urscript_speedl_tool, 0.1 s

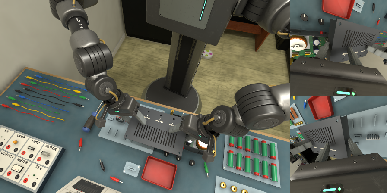R -44 580 252, 44 88 -15, -84 47 27, 59. L 116 584 200, -45 88 15, -84 -47 28, 59. Base. Camera 719, -1 85 53, 100 2 0

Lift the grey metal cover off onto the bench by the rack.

speedl(in_tool([0.030, 0.057, -0.035, -0.03, 0.01, -0.02]), a=5) # right
rq_move(128) # right
speedl(in_tool([0.039, 0.063, 0.034, 0.00, 0.00, 0.00]), a=5) # left
rq_move(128) # left
set_base([0.000, 0.000, 0.00])
